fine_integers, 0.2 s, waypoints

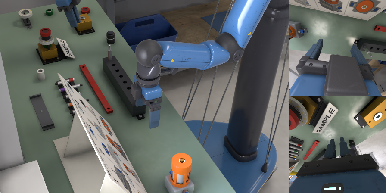R 569 -294 965, -20 15 -97, -60 -80 0, 18. L 520 300 981, 0 0 -100, 0 -100 0, 94. Base. Camera 966 1281 1980, -31 -69 -65, -92 39 2
56880,-29416,96470,-28801,9669,3730,1819,51951,30023,98099,31404,-1,-8,9400,0,0,0

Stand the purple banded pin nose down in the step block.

56833,-29575,96406,-28791,9666,3745,1819,51966,29888,98129,31416,0,-3,9400,245,-1697,684
